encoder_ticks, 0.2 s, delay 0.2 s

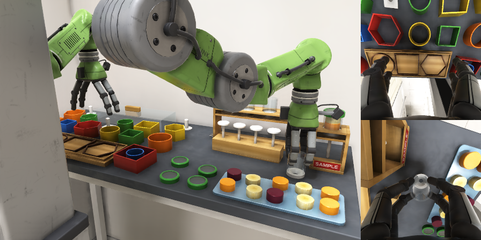R joints 23 -19 67 50 138 122 -79, 453 -354 52, 0 0 -100, -97 -26 0, 25, tips 18 -20 147, 18 21 146, -18 22 147, -18 -21 146. L joints 12 -38 76 77 117 152 -165, 394 262 138, 0 0 -100, 0 -100 0, 126, tips 18 74 147, 18 -74 147, -18 -74 147, -18 74 147. Torso joints 805. Base. Camera -295 -391 387, 85 43 -31, 44 -90 -2
2307,1837,2807,2617,3620,3430,1145,25,18,-20,147,18,21,146,-18,22,147,-18,-21,146,2182,1612,2908,2923,3377,3773,171,126,18,74,147,18,-74,147,-18,-74,147,-18,74,147,805,0,0,2048

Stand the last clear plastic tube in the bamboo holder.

2307,1834,2816,2617,3615,3439,1140,9,18,-9,142,18,5,140,-18,4,140,-18,-5,141,2182,1612,2908,2923,3377,3773,171,126,18,74,147,18,-74,147,-18,-74,147,-18,74,147,805,0,0,2048
